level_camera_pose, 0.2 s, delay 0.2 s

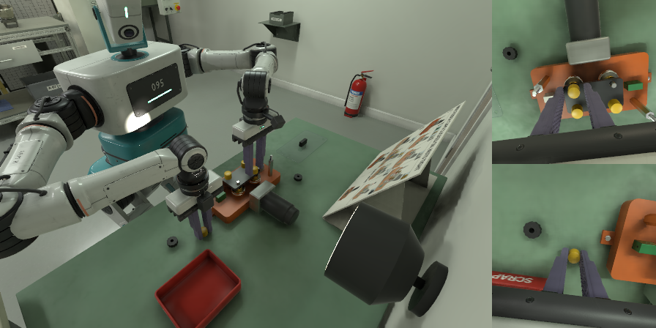R -119 557 397, 0 100 0, 69 0 73, 21. L 21 488 574, 0 100 0, -69 0 -72, 36. Base. Camera 575, -1 64 77, 100 1 0
R470639349500600500569500573021 L505622394500600500431500428036 B500500500

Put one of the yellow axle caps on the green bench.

R470639349500600500569500573000 L505623394500600499431499428036
